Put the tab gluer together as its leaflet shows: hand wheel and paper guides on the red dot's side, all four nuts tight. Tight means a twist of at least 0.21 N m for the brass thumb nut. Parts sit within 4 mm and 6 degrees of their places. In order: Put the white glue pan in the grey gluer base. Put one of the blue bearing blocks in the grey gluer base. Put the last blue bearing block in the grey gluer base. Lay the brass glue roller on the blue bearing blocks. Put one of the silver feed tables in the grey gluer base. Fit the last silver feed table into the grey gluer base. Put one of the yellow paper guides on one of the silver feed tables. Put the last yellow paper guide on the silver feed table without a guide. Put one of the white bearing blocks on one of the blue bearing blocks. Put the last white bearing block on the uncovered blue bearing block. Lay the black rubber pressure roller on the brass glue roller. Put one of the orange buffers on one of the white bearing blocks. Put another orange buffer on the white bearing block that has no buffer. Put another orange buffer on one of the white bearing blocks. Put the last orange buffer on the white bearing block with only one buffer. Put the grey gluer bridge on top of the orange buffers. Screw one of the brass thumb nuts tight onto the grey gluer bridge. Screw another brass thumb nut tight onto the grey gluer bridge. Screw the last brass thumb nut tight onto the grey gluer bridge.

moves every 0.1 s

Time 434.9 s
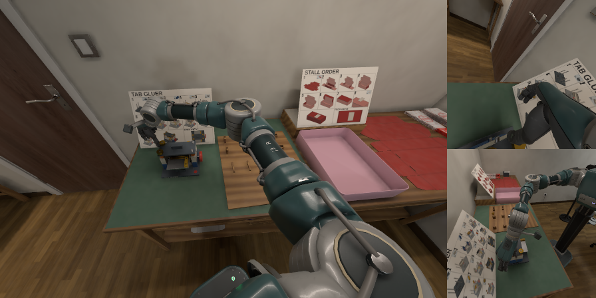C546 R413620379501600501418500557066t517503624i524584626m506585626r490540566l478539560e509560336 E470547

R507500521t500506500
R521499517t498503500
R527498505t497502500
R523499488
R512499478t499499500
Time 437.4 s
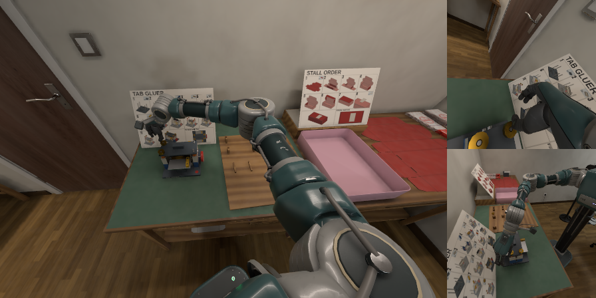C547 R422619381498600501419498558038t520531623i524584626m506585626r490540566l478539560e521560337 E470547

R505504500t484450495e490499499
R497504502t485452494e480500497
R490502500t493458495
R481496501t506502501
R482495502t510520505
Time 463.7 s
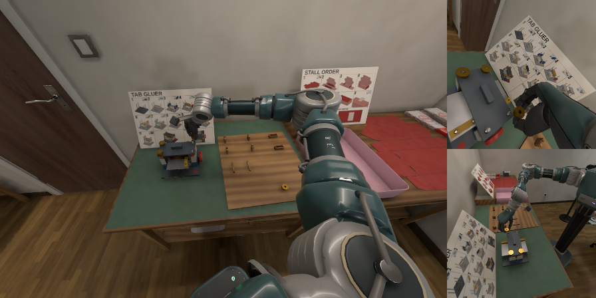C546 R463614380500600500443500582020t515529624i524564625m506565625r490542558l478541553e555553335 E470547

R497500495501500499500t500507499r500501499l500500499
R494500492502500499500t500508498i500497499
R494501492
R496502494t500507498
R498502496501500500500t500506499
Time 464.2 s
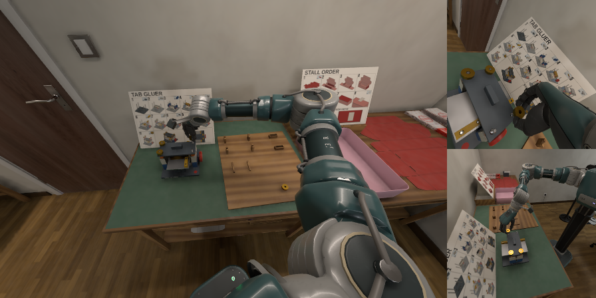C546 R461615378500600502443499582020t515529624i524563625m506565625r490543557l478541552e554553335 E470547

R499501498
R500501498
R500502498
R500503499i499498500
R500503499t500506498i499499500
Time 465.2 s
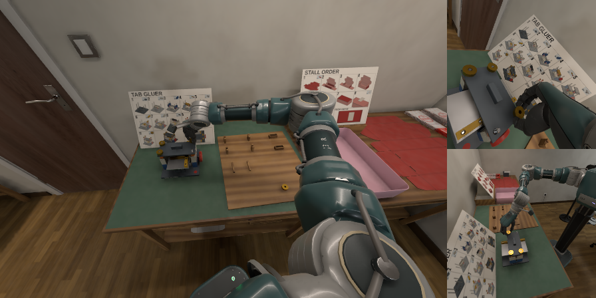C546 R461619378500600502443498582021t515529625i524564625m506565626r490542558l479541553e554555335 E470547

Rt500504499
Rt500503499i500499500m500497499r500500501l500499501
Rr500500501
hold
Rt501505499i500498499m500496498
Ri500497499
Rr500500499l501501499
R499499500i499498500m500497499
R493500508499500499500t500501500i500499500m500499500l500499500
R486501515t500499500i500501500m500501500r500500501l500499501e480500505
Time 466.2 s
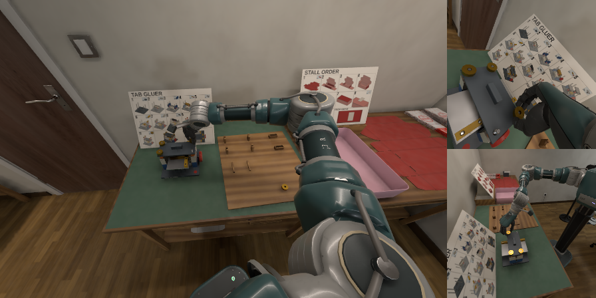C546 R460619379501600501443499582023t516525625i524563625m506564625r490542559l478540554e552555336 E470547

R480502513t500502499i500503500m500503500e478498505
R478502508t501508498i500504500m500504500
R480502510t501514499i500504500m500503500
R486501516t499511498i500506500m500506500r500500501l500500501
R497500517t498497499i500510500m500510500r500499503l500500502
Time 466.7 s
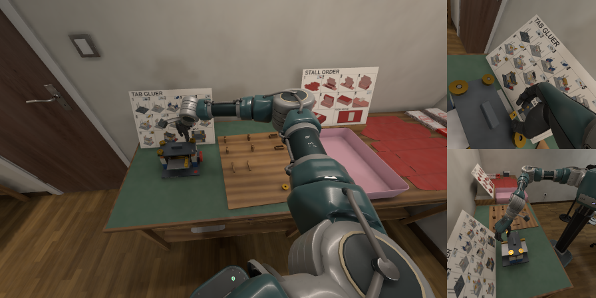C546 R452620385501600501443500582031t516522625i524568625m507569625r490542560l478540555e542555338 E470547

R506498515t499487500i500514500m500514500r500498503l501499502
R514498510t500487500i500512500m500511500r500499503l501499503
R518499502t500492500r500500502
R517500492r500500502
R513500484t499493500r500500502l500500501
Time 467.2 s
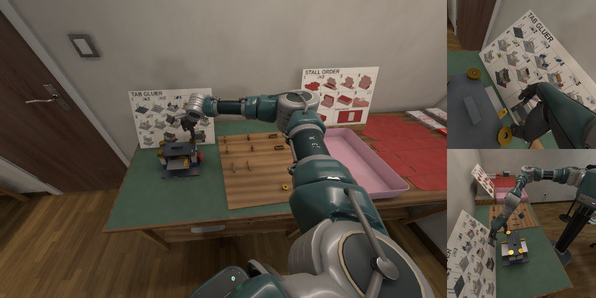C547 R458619390501600501443499582053t515516624i524584625m507584625r490540565l479539558e547555337 E470547

R504501479t500491501
R494501478t503490501
R484500483t505492500e490498502
R478500491t507496500
R478500503t507501500
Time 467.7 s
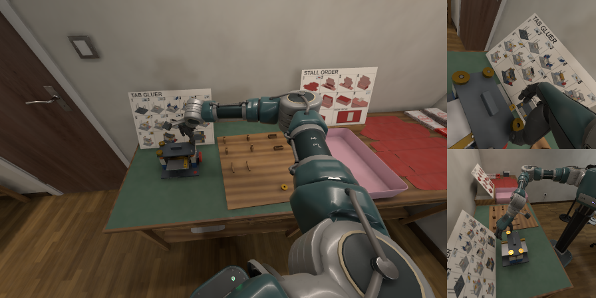C546 R455620383501600501443500582068t513501624i524584625m507584625r490540566l478538559e545556337 E470547

R484500512t506505501
R496499517t502505501
R506499516t500505500
R515499510t497504500
R520500504t493502500
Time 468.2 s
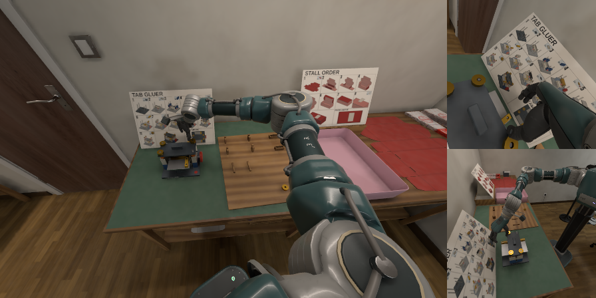C546 R454620390501600501443500582058t521511625i524584625m507584625r490540566l478538559e543556337 E470547

R519501493t493498500
R515502484t493494499
R505502478t496490499e510498498
R494501477t500489500
R484500483t503491500
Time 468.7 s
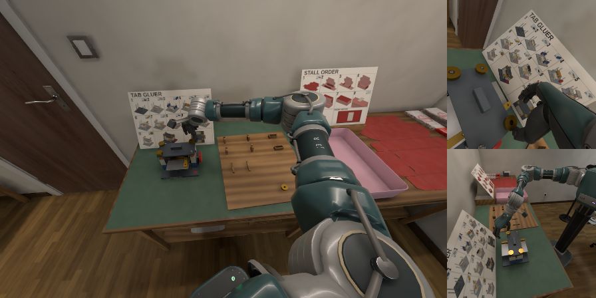C547 R459620385501600501443499582057t509512623i524584625m507584625r490540566l478538559e548555336 E470547

R478500491t506495501
R479500502t508501501
R484499512t508505501
R495499517t504509501
R505500518t501510500
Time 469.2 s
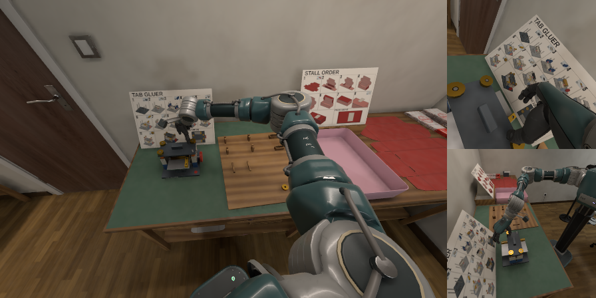C546 R451620387501600501443500582064t518505624i524584625m507584625r490540566l478538559e541556338 E470547

R515500511t499507500
R520499503t496504500
R519499492t495500500
R514500484t494495500e517496497
R504501478t496490500
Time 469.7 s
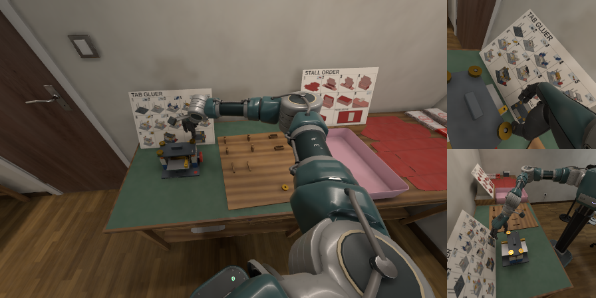C547 R459620389501600502443499582050t515519624i524584625m507584625r490540566l478538559e548556336 E470547

R494501477t500488500
R484501482t503489500
R477500490t507493500
R478500502t509499501
R483500512t509504501
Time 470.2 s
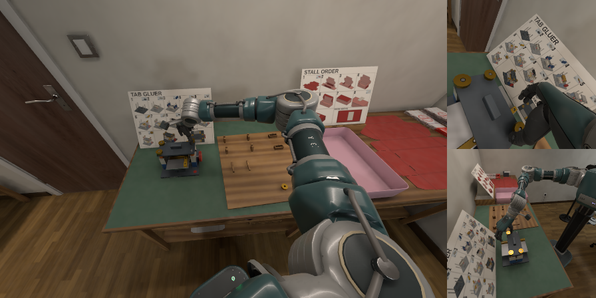C546 R454620383501600501443500582068t512501624i524584625m507584625r490540566l478538559e543555338 E470547

R494500518t504507501
R505499517t501508500
R515498510t499506500
R520498502t496503500
R518500492t494499500e518496497
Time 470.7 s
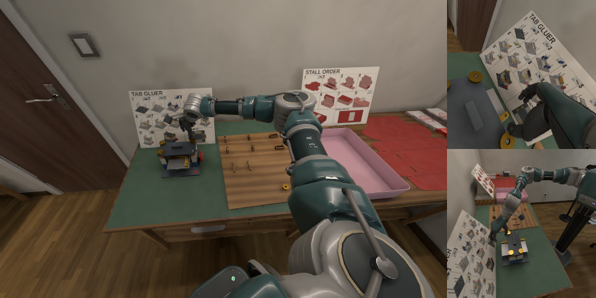C547 R456619390501600501443499582053t521516624i524584625m507584625r490540566l478538559e545556337 E470547

R515501485t493494500
R508501486t495490500
R502501491t499487500
Rt501490500
Rt502494500
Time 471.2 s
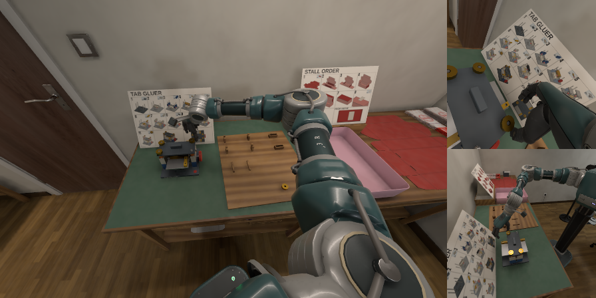C546 R460619387501600501443500582062t512507624i524584625m507584625r490540566l478538559e549554336 E470547

hold
Rt503499500
R498499494t503501500
R494499486t503502501
R488499484t504503501
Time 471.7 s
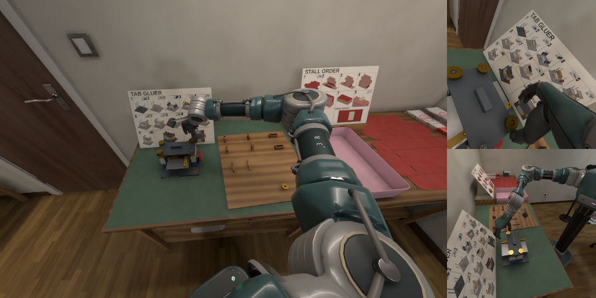C547 R458619384501600501443500582064t512505624i524584625m507584625r490540566l478538559e549554336 E470547

R481499488
R479500498t506505500
R481500508t505508500
R490500516t502508500
R501499518t500505500
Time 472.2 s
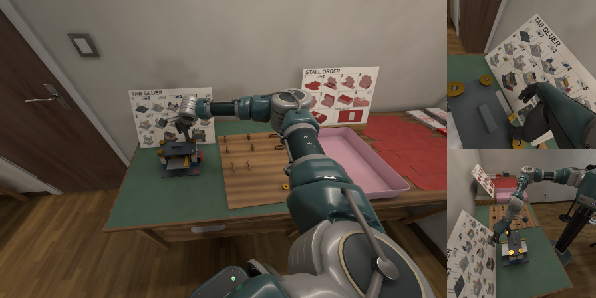C546 R452620387502600501443500582058t518511624i524584625m507584625r490540566l478538559e542555338 E470547

R511498513t498500500
R517498507t497498500
R518499498
R517500488t495494500e517498497
R510501481t496491500e512496498
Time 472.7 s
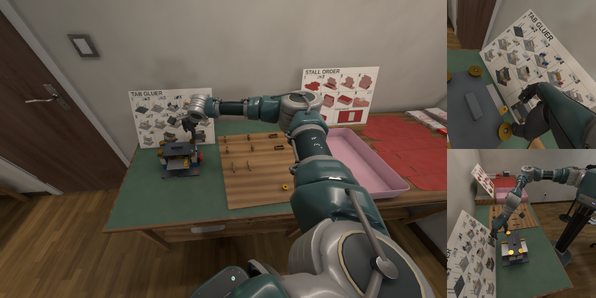C547 R459620388501600502443499582052t513517624i524584625m507584625r490540566l478538559e547556336 E470547

R499502477t499488500
R488501480t502489500
R481500487t505493500
R477500497t508498500
R477500506t508504501
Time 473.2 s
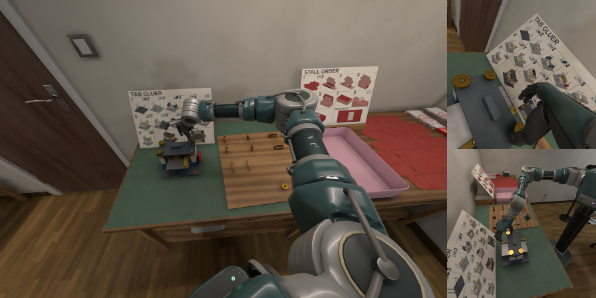C546 R452620384501600501443500582069t515500624i524584625m507584625r490540566l478538559e544555338 E470547

R485500515t505507500
R499500521t501506500
R514498518t499504500
R526498508t498503500
R527499495e525497496
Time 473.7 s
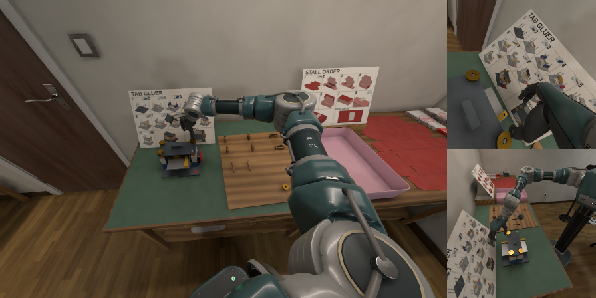C547 R456620391501600501443500582058t517511624i524584625m507584625r490540566l478538559e544556337 E470547

R519500481
R504499475
R492500479
R484500487t502499501
R480500493
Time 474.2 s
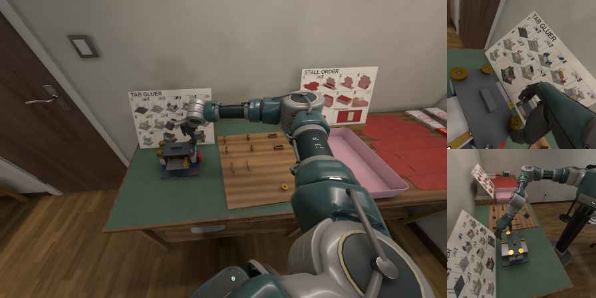C546 R457620383501600501443500582065t511504624i524584625m507584625r490540566l478538559e548556337 E470547

R478499499t505504501
R477499507t506508501
R485499516t504510500
R499500522t501506500
R515499518t499501500e504498500
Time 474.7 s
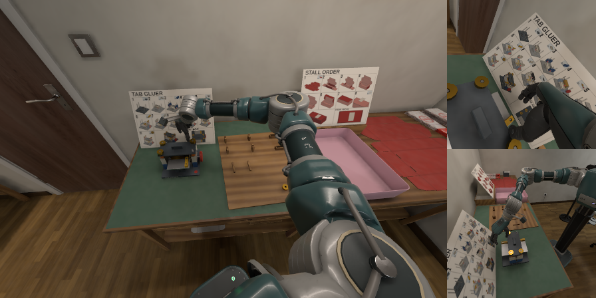C547 R452621390501600501443500582058t517511625i524584625m507584625r490540566l478538559e540557338 E470547

R526498509t498498500
R526498495
R518499481
R504500476
R493500480
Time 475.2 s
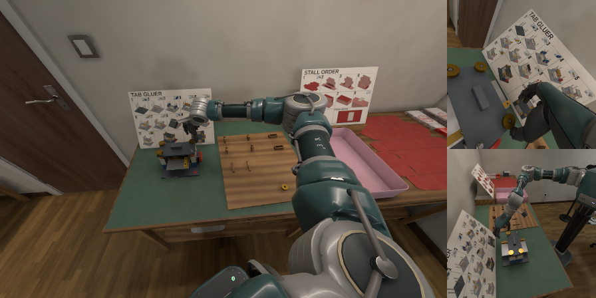C546 R460621386501600502443499582059t513510624i524584625m507584625r490540566l478538559e549556336 E470547

R484500486
R480499492t503501500
R478499500t505504500
R477499508t505507500
R485499516t503509500e480499503
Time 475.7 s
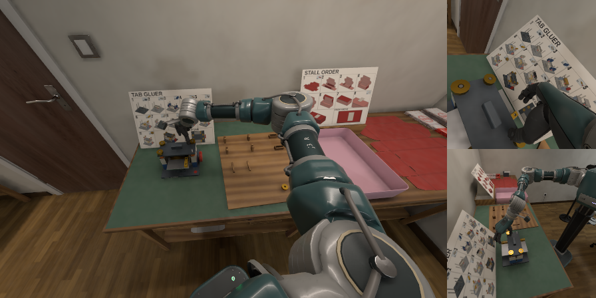C546 R450621385501600501443500582061t516508624i524584625m507584625r490540566l478538559e542557338 E470547

R499500521t500505500
R515498519t499501500
R526498509t498499500
R527498495
R518499481
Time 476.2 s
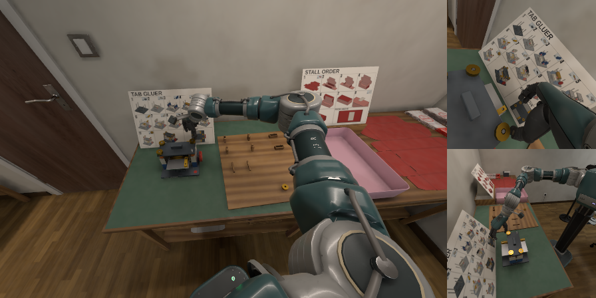C547 R460620389501600501443500582059t515510624i524584625m507584625r490540566l478538559e547556337 E470547

R507499479
R501500487
Rt502499501
Rt502499501
hold
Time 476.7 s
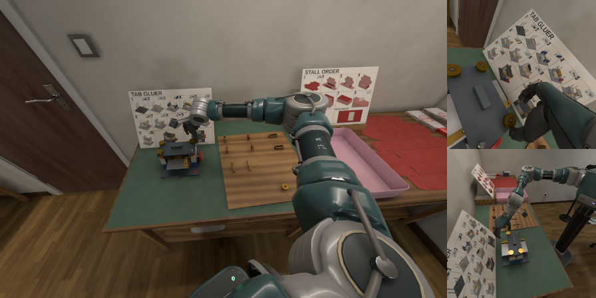C546 R461620385501600501443500582061t514508625i524584625m507584625r490540566l478538559e550556336 E470547

R498499494t501500500i500495500m500495500
R495499486t500499500e500496500
R490500484i500495500m500495500
R484500489i500495500m500495500
R486500492t501510500m500496499r500500499l500501500
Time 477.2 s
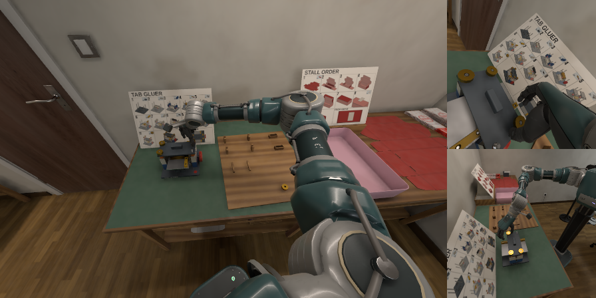C546 R456621381501600501443500582054t515508625i524577625m507577625r490540566l478539559e548555337 E470547

R497499489t501501500i500498500m500498500r500499500
R509499488t500504499i500499500m500499500r500500501
R519499493t500504499r500500501l501500501
R517499499500492500500t500505500
R509500499499476499500t500503500i500499500m500499500r500500499e513495497
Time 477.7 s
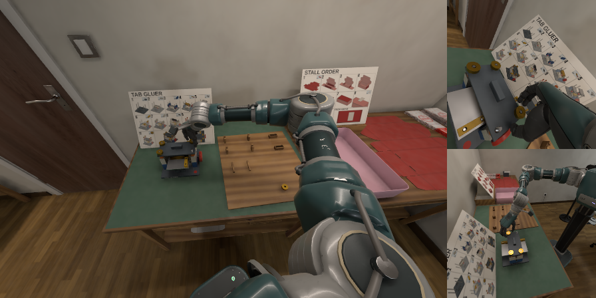C546 R461621378501600501436500577044t515516624i524575625m506575625r490540567l479539560e553556335 E470547

R502500499499466499500t501516498i499492499m500492498r500500498l500500498e508493498
R499499500500464500500t500502500i500501500m500501500r500500499l500500499
R499499500500465500500i500502501m500503501l500500501
R500500499500465500500i500504501r500500501l500500501
R499499499500463500500i500501500e491525501
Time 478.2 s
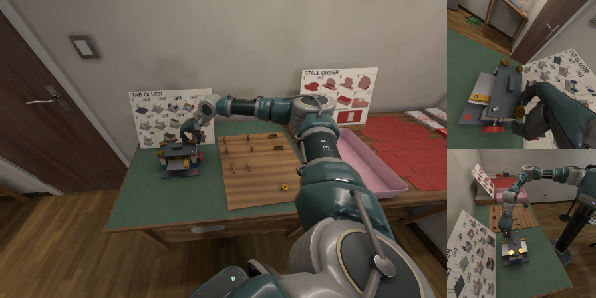C546 R461621378502600501403501523042t515519624i524575626m507575626r490540566l479539560e555557335 E470547

R500500498500462500500
R500501498500459500500
R500499498500461500500
R499499498500476500500
hold
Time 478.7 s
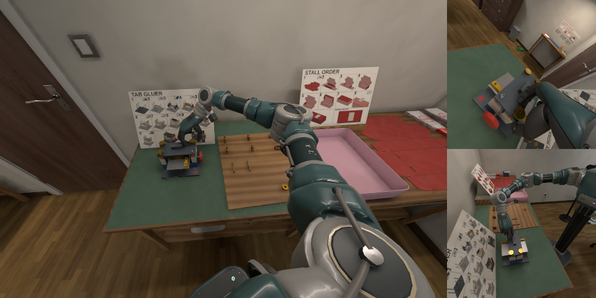C547 R461621378501600501406501466042t515518624i524575625m506576626r490540566l479539560e544565336 E470547

hold
hold
hold
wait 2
R499499499499500500500t500502500i500499500m500498500
R499499500t500507500i500493500m500493500
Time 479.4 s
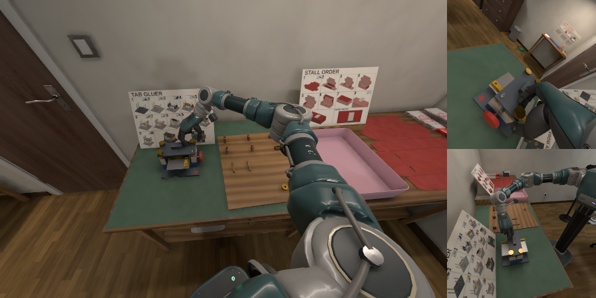C546 R461621378501600501406501466042t515518624i524575625m506575626r490540566l479539560e544565337 E470547

Rt500512500i500488500m500488500
Rt500511500i500488500m500487500
R500499498t500511500i500492500m500494500
R500499498500501500500t500500499i500499500
R500499498500506500500t501513496i499493498m499493497r500501499l500500499
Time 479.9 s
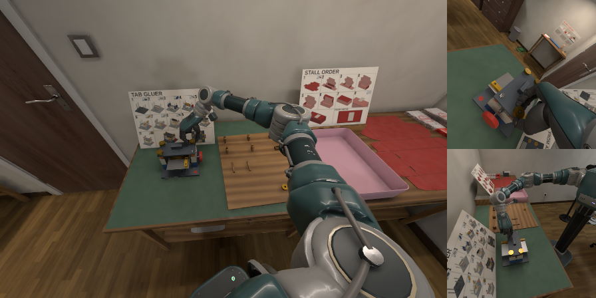C546 R461621378501600500406501467021t515528625i524564626m507564626r490540566l479539560e543565337 E470547

R500500498500512500500t503525490i498487495m499487493r500500497l500500497
R500499498500515501500t505534485i497482493m499483491l501500497
R500498498500515501500m499484492r500500497
R500498498500515500500t506533486r500500497l501501498
R499498498501515500500i497482493m500484493r500500497l501500498
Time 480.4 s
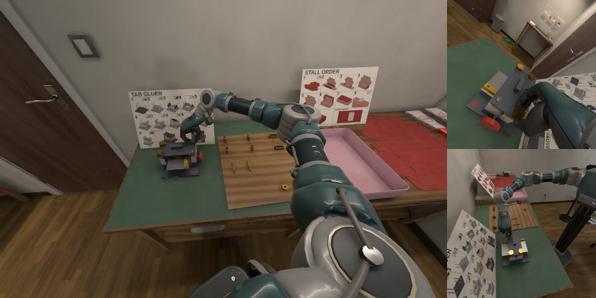C547 R461621378500600500400500491017t514530624i524563625m505562625r490540562l479540556e550564335 E470547

R499498498501515500500r500500497l500500498e510493498
R499498498500515500500r500500497l500500498
R499498498500515500500
R499498498500514500500r500501498l500501498
R499498498500514500500
